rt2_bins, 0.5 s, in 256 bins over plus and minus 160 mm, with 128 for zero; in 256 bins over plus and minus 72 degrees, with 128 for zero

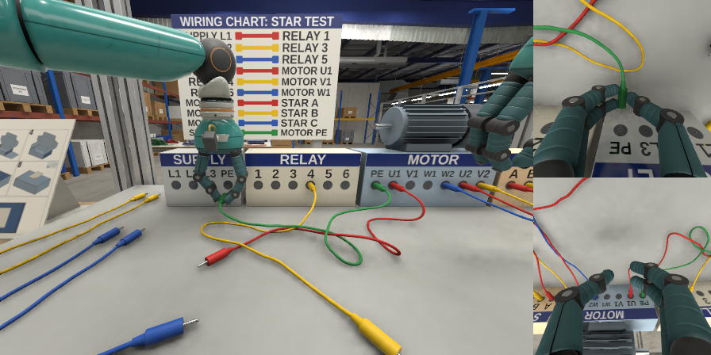R 441 -310 149, 22 -1 -97, 0 100 0, 22, tips 0 -20 146, 12 19 147, -12 19 147. L 566 89 52, 5 1 -100, 0 100 1, 7, tips 0 13 145, 12 -12 146, -12 -12 146. Base. Head 0 15. Camera 199 0 184, 97 0 -26, 0 -100 0

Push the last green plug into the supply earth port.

0 128 128 128 128 128 128 210 128 128 128 128 128 128 128 128 128 133 128 134 128 128 128 255 128 125 126 128 131 127 128 131 126 128 128 128 128 128
